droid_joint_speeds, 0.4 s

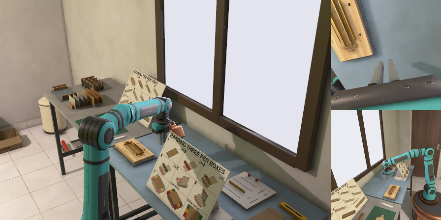R joints -43 4 101 1 74 118, 521 431 100, -1 1 -100, 97 25 -1, 13. Base. Camera -24 -1205 1115, 29 85 -43, 94 -34 -2

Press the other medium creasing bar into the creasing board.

[0.38, 0.05, -0.05, 0.00, 0.01, -0.38, 0.88, 0.000, 0.000, 0.000]
